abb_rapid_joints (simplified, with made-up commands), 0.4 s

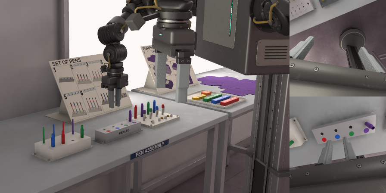R joints 80 73 -111 118 -64 -16 8, 345 -461 997, 0 0 -100, -83 -55 0, 26. L joints -31 134 26 119 -60 25 148, 436 413 1270, 0 0 -100, 0 -100 0, 110. Torso joints 936. Base. Camera 730 1197 1465, -29 -93 -25, -96 29 3
T_ROB_R: MoveAbsJ [80.1,73.5,-111.1,118.3,-63.7,-16.3,8.0], v10, fine, tool0;
T_ROB_R: g_MoveTo 26.0;
T_ROB_L: MoveAbsJ [-30.7,133.9,25.9,119.1,-59.8,25.4,147.7], v10, fine, tool0;
T_ROB_L: g_MoveTo 110.0;
Set_torso [936.4];
Set_base [0.0,0.0,0.0];

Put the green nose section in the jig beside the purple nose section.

T_ROB_R: MoveAbsJ [83.1,58.0,-111.2,108.7,-65.2,-11.7,15.2], v300, fine, tool0;
T_ROB_L: MoveAbsJ [-30.8,134.0,25.9,118.9,-59.8,25.6,147.6], v10, fine, tool0;
